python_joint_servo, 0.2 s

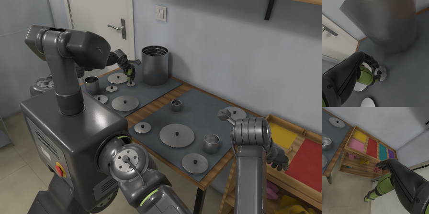R joints 114 104 -79 132 -97 93 -138, 311 -427 1070, 0 0 -100, 96 -29 0, 96, tips 15 -12 123, 21 106 124, 4 106 125, -13 107 122, -28 104 102. L joints 79 47 -88 45 68 -48 36, 654 505 848, 0 0 -100, -88 -47 0, 18, tips 15 -30 125, 24 -63 126, 6 -64 125, -10 -40 66, -21 -39 59. Torso joints 381. Base. Camera -213 -526 1611, 60 54 -59, 68 -74 2
right.servo_j([1.998, 1.823, -1.380, 2.310, -1.690, 1.621, -2.410])
right.gripper.move(0.096)
right.move_thumb(0.015, -0.012, 0.123)
right.move_index(0.021, 0.106, 0.124)
right.move_middle(0.004, 0.106, 0.125)
right.move_ring(-0.013, 0.107, 0.122)
right.move_little(-0.028, 0.104, 0.102)
left.servo_j([1.377, 0.823, -1.543, 0.788, 1.190, -0.835, 0.628])
left.gripper.move(0.018)
left.move_thumb(0.015, -0.030, 0.125)
left.move_index(0.024, -0.063, 0.126)
left.move_middle(0.006, -0.064, 0.125)
left.move_ring(-0.010, -0.040, 0.066)
left.move_little(-0.021, -0.039, 0.059)
torso.move(0.381)
base.move(0.000, 0.000, 0.000)

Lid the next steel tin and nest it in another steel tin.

left.servo_j([1.355, 0.817, -1.541, 0.777, 1.185, -0.811, 0.634])
left.move_thumb(0.015, -0.031, 0.125)
left.move_ring(-0.010, -0.041, 0.066)
left.move_little(-0.021, -0.039, 0.060)
